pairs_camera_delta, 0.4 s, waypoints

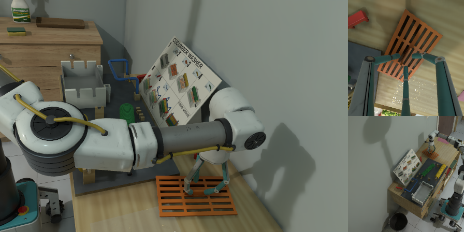R 70 206 759, -19 76 62, 13 64 -75, 39, tips 0 -26 200, 22 13 199, -23 13 200. Base. Camera 635, 16 -81 -57

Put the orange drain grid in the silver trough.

position x=-4 y=+19 z=+16 rotation rx=-0.2 ry=+0.3 rz=-0.5 grip=+1 thumb thumb_x=+0 thumb_y=+0 thumb_z=+0 index index_x=+0 index_y=+0 index_z=+0 middle middle_x=+0 middle_y=+0 middle_z=+0
